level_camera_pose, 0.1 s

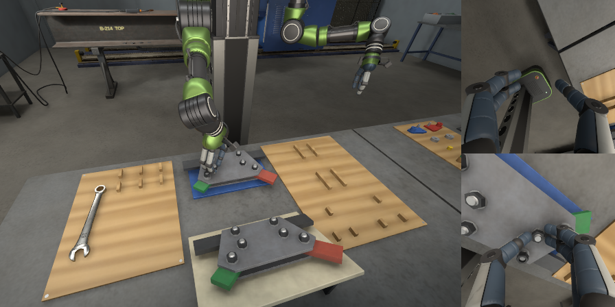R -33 484 527, -2 100 -2, -56 -3 -83, 20, tips 0 -19 146, 12 18 147, -12 18 147. L 591 373 946, 0 100 1, -30 0 -95, 55, tips 0 37 146, 12 -35 146, -12 -36 146. Base. Camera 537, 2 63 77, 100 -4 0
R492621382498600498444497417020t500500500i500500500m500500500 L648593486500600501470500405055t500500500i500500500m500500500 B500500500

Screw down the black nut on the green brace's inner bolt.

R491621382498600498428497430011t500505498i500496499m500496499 L648593487500600500470500405055
